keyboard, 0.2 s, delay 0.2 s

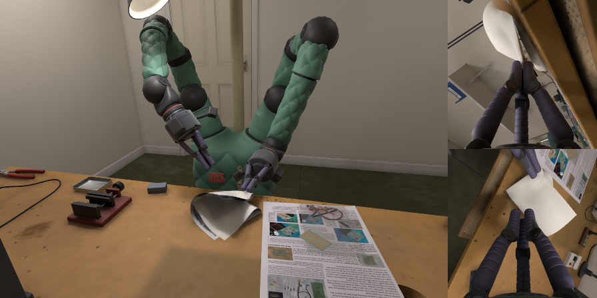R -51 270 602, 55 74 -38, 61 -67 -43, 8. L 45 328 560, -45 13 -88, 12 99 9, 3. Camera 1120, -2 36 93, 100 4 0

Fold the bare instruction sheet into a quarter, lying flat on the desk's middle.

R> a2 s1 q1 L> x3
